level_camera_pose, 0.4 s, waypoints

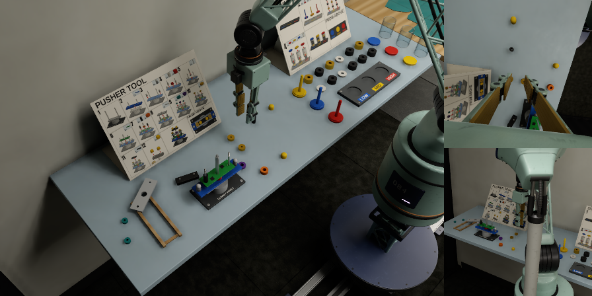R 78 1059 1046, 0 100 -2, 66 -1 -75, 38. Base. Camera 1197, 0 77 64, 100 0 0
R520765512500600498566499425038 B500500500

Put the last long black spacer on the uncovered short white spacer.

R530777533500600500566500425038
